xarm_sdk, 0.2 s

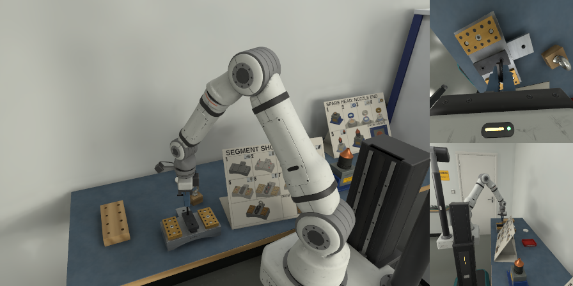R 247 -426 127, 0 0 -100, -43 -90 0, 5. Base. Camera 543 343 806, -41 -78 -47, -88 47 0
arm.set_servo_cartesian([247.2, -425.6, 127.4, 180.0, -0.1, -25.2])
arm.set_gripper_position(41)
base.move(0.0, 0.0, 0.0)

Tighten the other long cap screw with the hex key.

arm.set_servo_cartesian([247.2, -425.5, 124.0, 179.9, 0.0, -25.1])
arm.set_gripper_position(3)
base.move(-0.1, 0.1, 0.0)
